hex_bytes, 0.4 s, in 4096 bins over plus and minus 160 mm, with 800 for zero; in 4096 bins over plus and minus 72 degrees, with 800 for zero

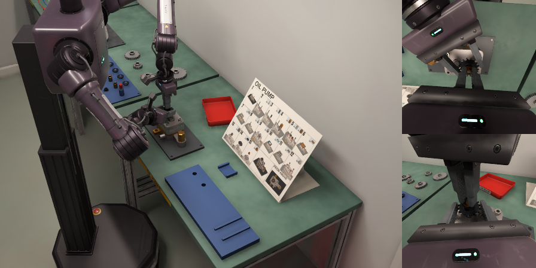R -147 1159 1574, 47 37 80, 86 0 -51, 54. L -147 1132 1576, -1 100 -1, -46 0 89, 12. Base. Camera 1256, 0 63 77, 100 0 0

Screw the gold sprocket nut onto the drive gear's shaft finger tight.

8017FF8048008008009A67FF805802800800800C36800800800
